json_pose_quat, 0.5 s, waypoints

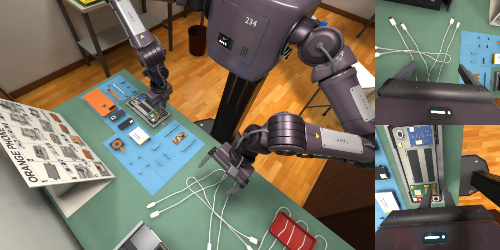R 336 -172 33, 1 0 -100, -100 -1 -1, 28. L 450 224 126, 40 -15 -91, -3 -99 15, 110. Base. Camera 676 269 719, -43 -35 -83, -69 72 6
{"right": {"position": [0.336, -0.172, 0.033], "rotation": [0.002, -0.712, 0.702, -0.003], "gripper": 0.028}, "left": {"position": [0.450, 0.224, 0.126], "rotation": [0.078, 0.976, 0.001, 0.203], "gripper": 0.110}, "base": [0.000, 0.000, 0.000]}

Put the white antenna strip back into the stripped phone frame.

{"right": {"position": [0.343, -0.199, 0.055], "gripper": 0.012}, "left": {"position": [0.451, 0.224, 0.125]}}
